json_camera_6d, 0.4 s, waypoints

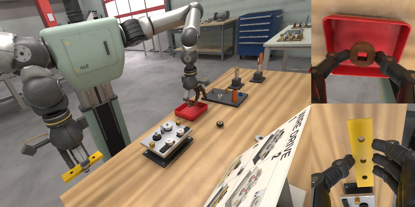R -212 174 489, 17 87 46, -70 -22 68, 24, tips 0 -21 144, 23 20 146, 0 20 146, -23 20 146. L 190 -9 869, 17 87 47, -71 44 -55, 33, tips 0 25 145, 23 -80 144, 0 -26 146, -23 -88 141. Base. Camera 497, -17 -87 -46
{"right": {"position": [-0.212, 0.174, 0.489], "rotation": [-0.692, 0.438, -0.574, -0.702, -0.224, 0.676], "gripper": 0.024, "thumb": [0.000, -0.021, 0.144], "index": [0.023, 0.020, 0.146], "middle": [0.000, 0.020, 0.146], "ring": [-0.023, 0.020, 0.146]}, "left": {"position": [0.190, -0.009, 0.869], "rotation": [0.679, 0.239, -0.694, -0.713, 0.437, -0.548], "gripper": 0.033, "thumb": [0.000, 0.025, 0.145], "index": [0.023, -0.080, 0.144], "middle": [0.000, -0.026, 0.146], "ring": [-0.023, -0.088, 0.141]}, "base": [0.000, 0.000, 0.000]}

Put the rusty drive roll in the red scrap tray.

{"right": {"position": [-0.212, 0.174, 0.489], "rotation": [-0.692, 0.438, -0.574, -0.702, -0.224, 0.676], "gripper": 0.009, "thumb": [0.000, 0.007, 0.131], "index": [0.023, 0.003, 0.139], "middle": [0.000, 0.004, 0.140], "ring": [-0.023, 0.002, 0.138]}, "left": {"position": [0.195, -0.002, 0.876], "rotation": [0.682, 0.237, -0.692, -0.711, 0.438, -0.551], "gripper": 0.018, "thumb": [0.000, 0.004, 0.137], "index": [0.023, -0.081, 0.144], "middle": [0.000, 0.008, 0.132], "ring": [-0.023, -0.088, 0.141]}, "base": [0.000, 0.000, 0.000]}
